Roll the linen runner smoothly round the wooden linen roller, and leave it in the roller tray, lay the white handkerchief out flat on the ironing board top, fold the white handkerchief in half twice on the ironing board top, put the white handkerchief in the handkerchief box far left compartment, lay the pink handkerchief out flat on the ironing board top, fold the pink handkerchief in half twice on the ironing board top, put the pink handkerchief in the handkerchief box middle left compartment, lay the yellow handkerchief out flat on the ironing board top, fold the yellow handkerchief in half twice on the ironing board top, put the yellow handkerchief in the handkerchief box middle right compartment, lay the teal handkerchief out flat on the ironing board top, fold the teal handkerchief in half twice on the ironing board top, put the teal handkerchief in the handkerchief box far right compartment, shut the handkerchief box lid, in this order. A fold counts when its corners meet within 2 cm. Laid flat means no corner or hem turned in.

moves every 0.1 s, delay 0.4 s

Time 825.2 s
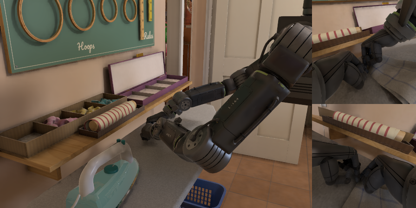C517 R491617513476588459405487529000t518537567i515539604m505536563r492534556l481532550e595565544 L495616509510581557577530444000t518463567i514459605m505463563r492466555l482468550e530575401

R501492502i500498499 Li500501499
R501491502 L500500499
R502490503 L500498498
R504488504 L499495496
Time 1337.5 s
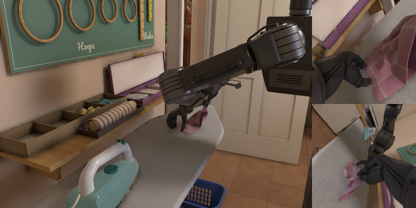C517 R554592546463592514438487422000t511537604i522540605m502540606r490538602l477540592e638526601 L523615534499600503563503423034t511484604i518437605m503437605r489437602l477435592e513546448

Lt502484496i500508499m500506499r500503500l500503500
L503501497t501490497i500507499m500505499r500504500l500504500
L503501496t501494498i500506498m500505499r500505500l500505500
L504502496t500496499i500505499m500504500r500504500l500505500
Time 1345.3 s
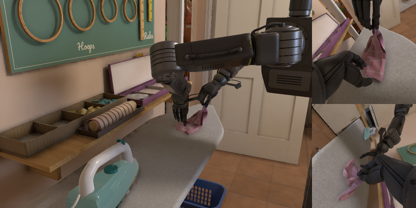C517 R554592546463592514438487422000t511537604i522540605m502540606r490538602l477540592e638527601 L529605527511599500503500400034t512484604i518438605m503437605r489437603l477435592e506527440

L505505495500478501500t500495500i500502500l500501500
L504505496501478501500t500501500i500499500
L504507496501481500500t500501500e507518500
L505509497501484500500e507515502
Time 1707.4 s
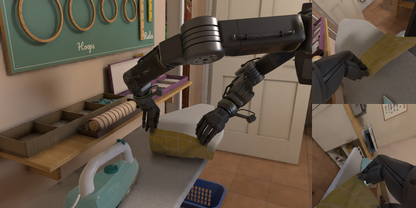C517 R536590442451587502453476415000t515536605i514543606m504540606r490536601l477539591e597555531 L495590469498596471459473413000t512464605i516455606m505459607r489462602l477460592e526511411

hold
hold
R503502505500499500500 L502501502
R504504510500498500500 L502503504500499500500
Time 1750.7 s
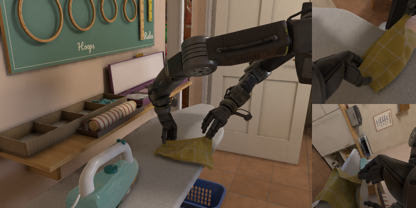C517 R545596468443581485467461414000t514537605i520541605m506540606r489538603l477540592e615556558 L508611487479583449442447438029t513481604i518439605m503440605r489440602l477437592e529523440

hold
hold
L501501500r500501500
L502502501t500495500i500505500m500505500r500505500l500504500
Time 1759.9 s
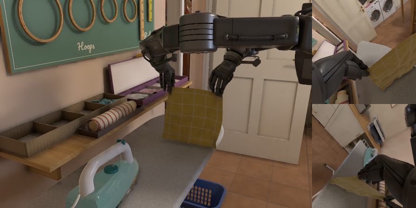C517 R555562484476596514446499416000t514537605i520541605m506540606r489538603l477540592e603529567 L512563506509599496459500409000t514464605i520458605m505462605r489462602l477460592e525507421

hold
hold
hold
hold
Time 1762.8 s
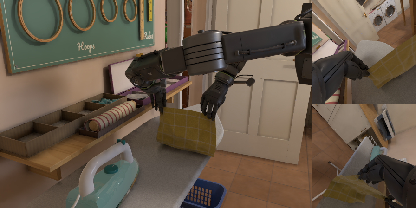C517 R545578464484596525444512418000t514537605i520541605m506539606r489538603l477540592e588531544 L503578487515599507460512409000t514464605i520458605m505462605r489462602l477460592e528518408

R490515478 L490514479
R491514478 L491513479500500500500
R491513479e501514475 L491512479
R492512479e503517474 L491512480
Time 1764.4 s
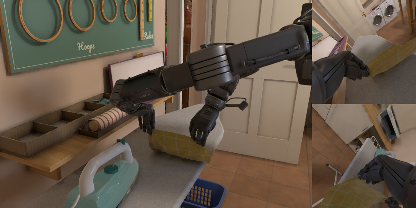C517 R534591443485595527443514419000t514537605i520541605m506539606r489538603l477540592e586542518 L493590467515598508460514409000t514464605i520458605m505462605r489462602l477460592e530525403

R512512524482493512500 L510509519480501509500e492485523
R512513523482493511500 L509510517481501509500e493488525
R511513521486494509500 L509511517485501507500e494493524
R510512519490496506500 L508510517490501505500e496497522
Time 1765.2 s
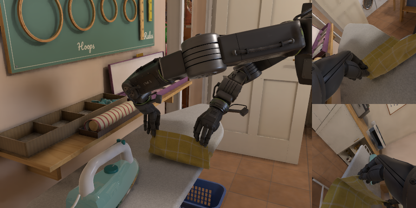C517 R538595452467594499452482414000t514537605i520541605m506539606r489538603l477540592e597552539 L497595474503598479459482411000t514464605i520458606m505462605r489462602l477460592e527519412

R508512516497499502500 L507511514497500502500
R508512516497499502500 L507511514497500502500
R507512515497499502500 L507511513497500502500
R507512515497499502500 L507511514497501502500
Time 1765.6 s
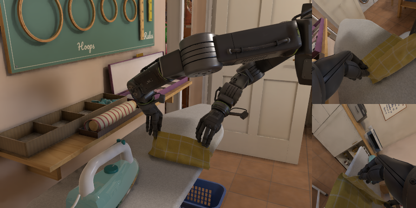C517 R540599457464593492456475414000t514537605i520541605m506539606r489538603l477540592e603555545 L498598479499596473459476412000t514464605i520458606m505462605r489462602l477460592e526520418

R506512515497499501500 L506510514497501502500
R506511515497499501500 L506510514
R506511514 L505510513498500501500
R506511514498499501500 L506510512498500501500
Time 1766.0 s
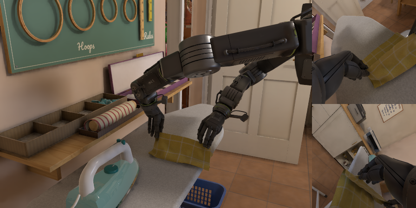C517 R542603463462592489457471414000t514537605i520541605m506539606r489538603l477540592e608557551 L500602483498595469459471413000t514464605i520458606m505462605r489462602l477460592e526522424

R506511513 L505510512498500501500
R506510513498499502500 L506510512498500501500
R506510512 L505510511498500501500
R506509511498499502500 L505510511498500502500
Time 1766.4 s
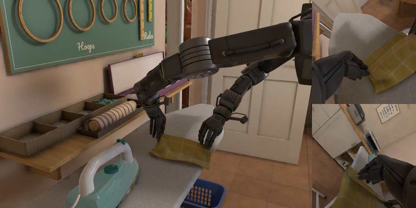C517 R544605467461591486458469415000t514537605i520541605m506539606r489538603l477540592e611557553 L501605487496594467459469414000t514464605i520458606m505462605r489462602l477460592e527523428

R506509511 L505509511498500502500
R506508511498500501500 L506509511
R505508511498500501500 L506509510498501501500
R505509511498500501500 L505508509498501501500
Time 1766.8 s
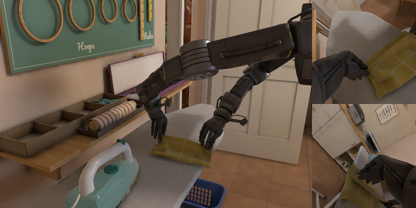C517 R545608471460590484459467415000t514537605i520541605m506539606r489538603l477540592e614557556 L503607491496594465459467415000t514464605i520458606m505462605r489462602l477460592e528525432

R504507508 L504506506
hold
hold
hold
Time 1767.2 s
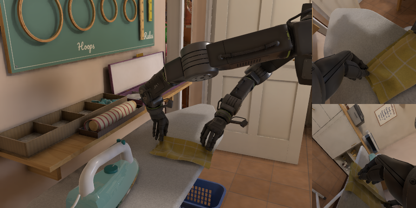C517 R547611474459589482460465416000t514537605i520541605m506539606r489538603l477540592e616557558 L504610494494593463459464416000t514463605i520458606m505462605r489462602l477460592e529527436

hold
R501502503 L499502501
R501502505t502524490 L498503502500499500500
Rt501517493i496490496m498496497r500503500l499502500 Lt501484493i497509496m499502498r500497501l499498500
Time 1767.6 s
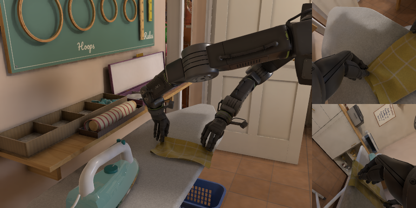C517 R547612476458589481460463416000t514537605i520541605m506539606r489538603l477540592e618557559 L505612495493592462459463417000t514463605i520458606m505462605r489462602l477460592e529528439

R502502503t500503498i497500499m498503499r500507500l499506500 Lt500496498i498500499m499495500r500493501l501496499
Rt499494499i498506500m498509500r500508500l499509500 Lt499506499i499495499m499490500r500492500l500491500
Rt501492499i500510501m499510500r500508500 Lt499508499i499495499m500489500r500492500
Rt501491499i499510500m499511501l500505500 Lt499509500i498496499m500490501
Ri499504499l501503500 Lt500505500i499498500m500496500l500497500
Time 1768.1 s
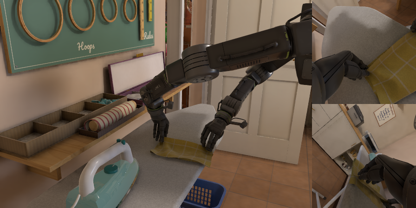C517 R547613477458589481460463416000t513537605i520541605m506539606r489539603l477540592e618557560 L504612496494592462460463416000t514463605i520457606m504462605r489461602l477460592e530529440

Rt500498500i500499499m500501500 Lt500501500m500500501
Rt500501501 Lt501495499i500502500m500501500r500504500l500503500
Ri500498500m500498500 Lt501487496i500506498m500503499
Lt502481493i500509497m500505498
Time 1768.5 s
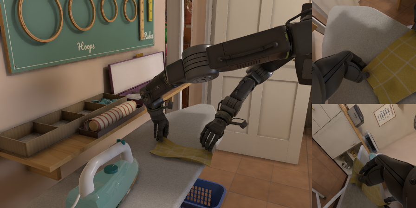C517 R548613477458589481460463416006t513531604i518550606m504548605r489548602l476549592e618557560 L504612496494592462460463416005t512469604i518452605m504451605r489452602l477451592e530529440

Ri500499500 Lt502485494
Rt500497500i500502500m500502500r500504500l500503500 Lt502489496
R500500500 Lt501495498i499505498m500500499r500499500l500499500
Rm500502500 Lt500504501i499500500m500497501r500495500l500495500
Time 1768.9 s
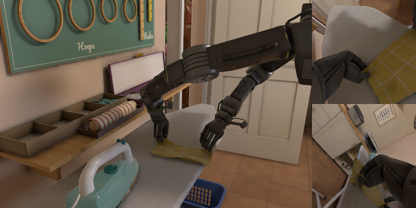C517 R548613477458589481460463416008t513529604i518550605m503549605r489549602l477551592e618557560 L504612496494592462460463416002t513466603i517453605m504451605r489454603l477452592e530529440

Lt500510502i499497500m500495501r500493500
Lt500511502i500496500m500495501l500494500
Lt500508502
Rt500498500i500503500m500503500r500502500l500502500 Lt500505501i500497500m500497500r500497500l500496500
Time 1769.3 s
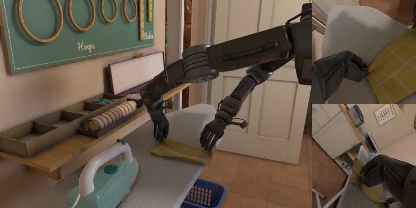C517 R548613477458589481460463416010t513528605i518550605m503550605r489551602l477553592e618557560 L504612496494592462460463416000t513462602i518452605m504454604r489455602l477453592e530529440

Rt500497500r500503500l500503500 Lt500504500i500497500m500497500r500496500l500496500
Ri500503500m500503500 L501501500
hold
R501501500t500499500i500501500m500501500l500501500 Lt500501500i500498500m500499500
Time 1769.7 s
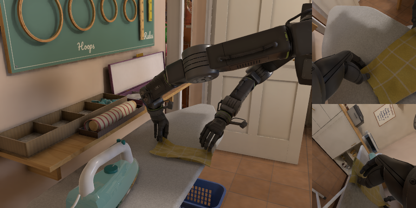C517 R547613477458589481460463416012t513527605i518551605m503551605r489552602l477554592e618557560 L504612496494592462460463416011t512472604i518449605m504448605r489449602l477447592e530529440

R502501501 L502501501
R503501503t500499500i500501500m500501500l500501500 L502501503m500499500r500499500l500499500e501498507
R504501506 L503501506
R505501508t500499500i500501500m500501500r500501500l500501500 L504500508t500501500m500499500
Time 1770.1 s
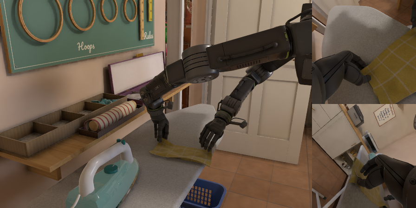C517 R547613477458589481460463416018t513524605i518555605m503555605r489555602l477556592e618557560 L504612496494592462460463416018t512476604i518446605m503446605r489445602l477443592e530529440

R505501510 L504500509
R505501511t500499500i500501500m500501500r501501500l500501500 L505500510i500499500m500499500r500499500l500499500
R505501510l500501500 L505500509t500501500
R505500508 L505500508
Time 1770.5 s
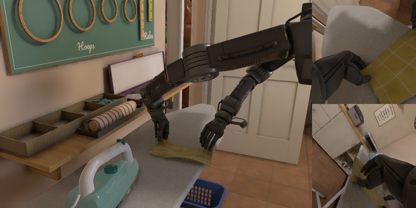C517 R548613478458589481460463416020t513523605i518556605m503555605r489555602l477557592e618556561 L504613497494592462460463416019t512477604i518445605m503445605r489444602l477442592e530528441

R505498506 L505498506
R505495505 L505496505
R506490503 L505491503
R506485501 L505486502
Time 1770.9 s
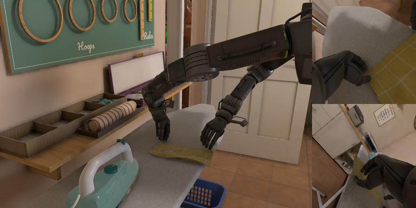C517 R549613482458589481460463416021t512523605i518556605m503556605r490556603l477558592e620555563 L506612500494592462460463416021t512477604i518444605m503444605r489443602l477442592e531529444

R506481499 L505482501
R505480499 L504480500
R504484499 L503484499
L502491499
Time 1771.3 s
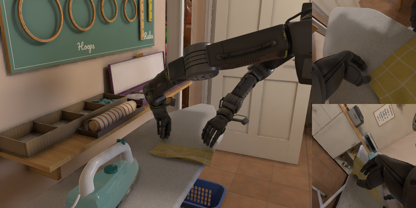C517 R551611483458589481460463416022t512522605i518557605m503557605r490557603l477558592e621554565 L507611502494592462460463416022t512478604i518444605m503444605r489443602l477442592e531528444

hold
hold
hold
R501501500499504499500t500497500i500502500m500502500r500503500l500503500 L500495492502493500500t500501500i500499500m500499500r500499500l500499500
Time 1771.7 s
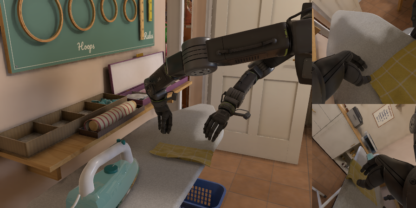C517 R552605483458589481460463416022t512522605i518557605m503557605r490557603l477558592e622552567 L508605502494592462460463416022t512478604i518444605m503444605r489443602l477442592e529524442

R500500499498508497500 L500489483504486501500t500502500i500498500m500498500r500498500l499498500
R500501499496512496500t500496500i500504500m500504500r500504500l500504500 L500485476507480501500e489479456
R500500498496514496500t500498500i500502500m500502500r500502500l500502500 L502484472508478501500t500503500i500498500m500498500r501498500l500498500
R501501499495515496500t500496500i500505500m500505500r500504500l500504500 L503485472509477501500
R502501500495515496500t500498500i500502500m500502500r500502500l500502500 L504487472509477500500i500498500m500498500r500498500l500498500
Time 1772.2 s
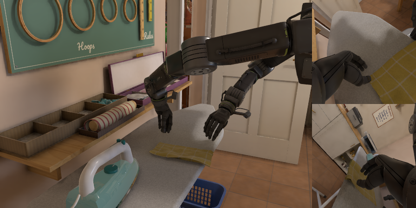C517 R552605483458589481460463416022t512522605i518557605m503557605r490557603l477559592e623552568 L508605502494592462461463416022t512478604i518443605m503443605r489443602l477441592e529523441

R502501500495515496500t500495500i500505500m500505500r500505500l500505500 L505490472509477500500
R501501499496515496500t500498500i500501500m500501500r500502500l500502500 L506492472509477501500t501502500i500498500m500498500r500498500l500498500
R501501497496515496500t500495500i500505500m500505500r500505500l500504500 L507494470508478502500
R500502496496514497500t500498500i500501500m500502500r500502500l500501500 L508495469508479503500l500498500
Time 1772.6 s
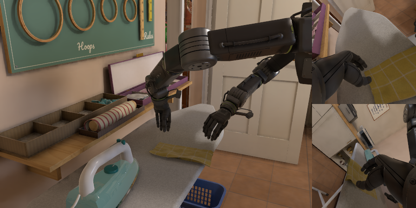C517 R552605483460590483448462424030t512518605i518561605m503561605r490561603l477563592e628559564 L508600494500595469481469407027t512481604i518441605m503441605r490440603l477439592e526517427

R500504495496514498500t500495500i500505500m500505500r500504500l500504500 L508496468508480503500m500499500e510494453
R500506494496513499500t500498500i500502500m500501500r500501500l500502500 L508497467508480504500t500501500i500499500m500499500r500499500e514502450
R500507494497513499500t501495500i500505500m500504500r500504500l500504500 L507498467508480504500
R499507493497513499500t501498500i500502500m500502500r500502500l500502500 L507498467508480504500t500502500i500498500m500499500r500499500l500499500
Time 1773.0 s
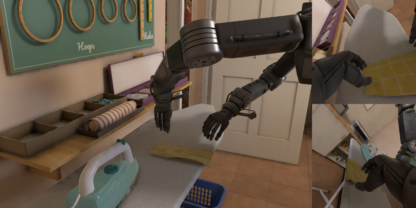C517 R552605483462591484435461435038t512514605i518564605m503565605r490565603l477567592e635566559 L509597486505597478504478403031t513482604i518439605m503439605r490438603l477437592e526512413

R500508493497513499500t500495500i500504500m500505500r500505500l500504500 L508499468509480505500i500499500
R500509493496514499500t500498500i500502500m500502500r500502500l500502500 L511500469509480505500i500499500m500499500r500499500l500499500
R500509495497514499500t500495500i500504500m500504500r500504500l501502500 L515500472508480505500m500499500
R501509495497513499500t500497500l500502499 L518501474509481505500t500501500i500499500m500499500r500498500l500499500
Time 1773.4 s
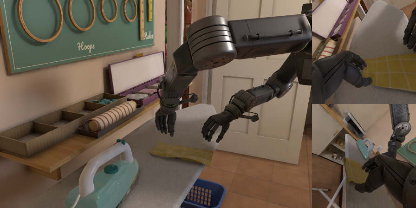C517 R552606481462591485425460447046t512510605i518569605m503568605r490568603l477571592e640572552 L511596476505599488526487404033t513483604i518438605m503438605r490438603l477436592e530511398

R501509497497513500500t500496500i500503500m500503500r500504499l500503499 L523503475511485507500m500499500
R501509499496512500500i500503500m500503500e514509476 L527505476514489510500i500499500m500499500l500499500
R502509499496512500500t500498500r500502500l500504499 L532509475515492512500
R502509500496512499500t500498500i500502500m500503500r500502500l500503499 L535513475516494513500t500501500i500499500m500499500l500499500
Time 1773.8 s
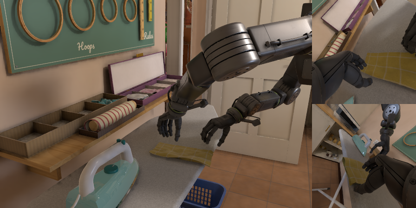C517 R551608479461591487418460459053t513507605i518572605m503572605r490572603l477575592e645578543 L513596467501600497546497411035t513485604i518437605m503437605r490437603l477435592e537515384

R501509500496512499500 L536517477517495513500
R500510500496512499500t500498500i500502500m500502500r500502500l500502499 L534520478517496513500t500502500i500499500m500499500r500499500l500499500
R500510500497511499500t500498500 L531522481518496513500
R500510499497511499500 L529522484518497513500
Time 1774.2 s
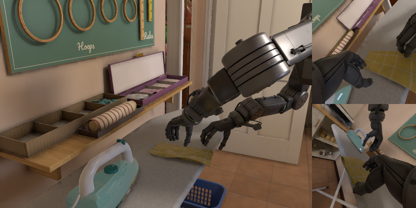C517 R551611479460591489413459472061t513503605i518576606m503576605r490576602l477577591e649581535 L520597460492599509558512420037t513485604i518436605m503436605r490435603l477434592e546519372

R501509500 L526522488518499512500
R501509500499505500500l499503499 L524521492517502512500
R501508501 L522520496517504512500e501525509
R501508502 L521519499516505512500e499528513
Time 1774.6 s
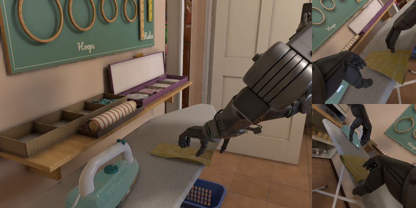C517 R551614479460591490410459485065t513501605i518578606m503578605r490578602l477578591e653583528 L530602453477594525559534427039t513487604i518435605m503435605r490434603l477433592e553523366

R501508501 L519519502516505512500
R501508501 L519519505516505512500
R500507500 L517519508516504512500
R500506500 L516518511515504511500
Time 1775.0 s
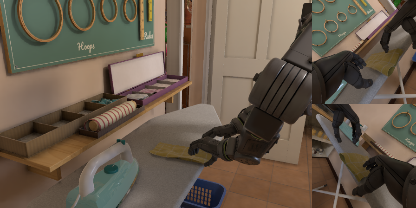C517 R551616479460591491409459492066t512500605i518578606m503578605r490579602l477579590e655583523 L536608450465584541554554435040t513487604i518435605m503435605r490434603l477433592e555529367

L512513509511503508500
hold
hold
hold
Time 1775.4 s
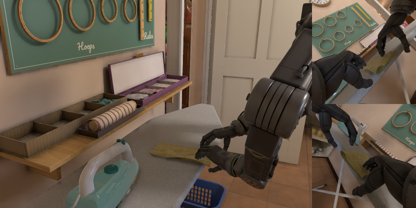C517 R551618479460591491409459492066t512500605i518578606m503578605r490579602l477580590e655584522 L541613451458571556543571443040t513487604i518435605m503435605r490434603l477433592e555539372

hold
hold
hold
hold
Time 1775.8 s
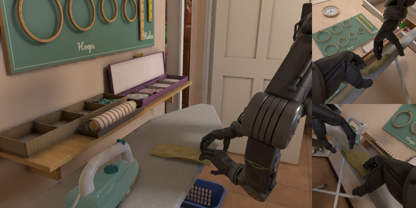C517 R551619479460591491409459492066t512500605i518578606m503578605r490579602l477580590e655584522 L544616454455562564536578450040t513487604i518435605m503435605r490434603l477433592e556546376

L500501501
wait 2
R501502500
R501503500
R501504500
R501504501
hold
R501503501
R500503500
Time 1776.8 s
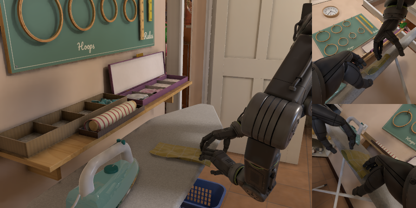C517 R551619479460591491409459492066t512500605i518578606m503578605r490579602l477580590e655584522 L544616454455562564536578450040t513487604i518435605m503435605r490434603l477433592e556546376

R500503500
R501503500
R503502499m501499500
R504502499
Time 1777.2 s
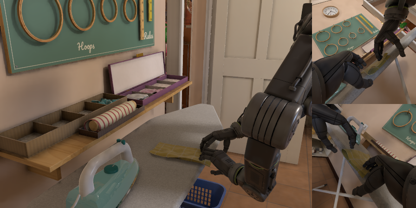C517 R551620479460591491409459492066t512500605i518578606m503579605r490579602l477580590e655584522 L544616454455562564536578450040t513487604i518435605m503435605r490434603l477433592e556546376

R505502498
R506502498
R506502497
R506502498m500497501
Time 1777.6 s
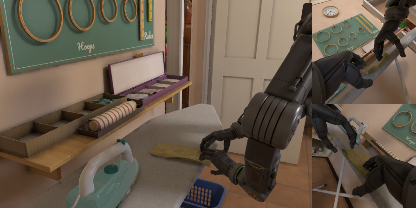C517 R551620479460591491409459492067t512500605i518579606m503580605r490579602l477580590e656584521 L544616454455562564536578450040t513487604i518435605m503435605r490434603l477433592e556546376

R506502498
R505502498
Ri499499500m500495500
R503502499
